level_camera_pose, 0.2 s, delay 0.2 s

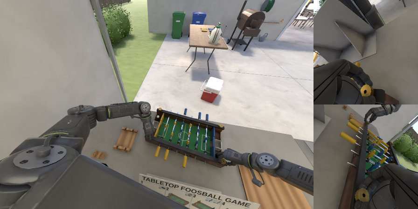R 369 645 150, -1 100 0, -76 -1 65, 18, tips 13 22 104, 21 53 105, 5 53 105, -9 35 47, -18 35 43. L -59 645 300, 0 100 0, -32 0 95, 16, tips 11 -25 104, 20 -52 105, 5 -56 105, -9 -36 47, -18 -35 42. Base. Camera 746, 0 75 66, 100 0 0
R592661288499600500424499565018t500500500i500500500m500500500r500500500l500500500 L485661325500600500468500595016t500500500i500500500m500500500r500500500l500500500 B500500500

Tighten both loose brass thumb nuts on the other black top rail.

R592661288500600500421500561003t500505499i499496499m500498499r500499500 L486661325500600500465500594002t499496499i499502499m500503499
